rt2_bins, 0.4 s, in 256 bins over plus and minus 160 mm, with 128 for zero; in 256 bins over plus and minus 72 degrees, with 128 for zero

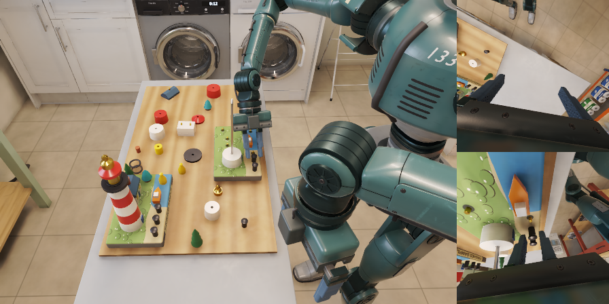R 343 -182 919, 6 58 -81, -99 11 1, 26. L 420 240 1149, 0 0 -100, 0 100 0, 110. Base. Camera 582 422 1595, -18 -67 -72, -96 27 -1

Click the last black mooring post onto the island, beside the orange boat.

0 127 134 145 128 128 124 196 128 128 128 128 128 128 0 128 128 128
